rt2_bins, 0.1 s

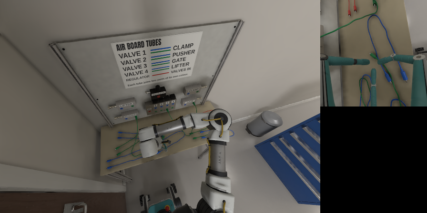R 516 -127 44, 41 -37 -84, -62 56 -55, 23, tips 0 -18 167, 16 9 167, -15 9 167. Base. Head -16 53. Camera 215 -25 868, 57 -17 -80, -28 -96 0

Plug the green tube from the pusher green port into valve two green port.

0 132 124 119 128 128 128 221 128 128 128 128 128 128 128 128 128 128 128 128 128 128
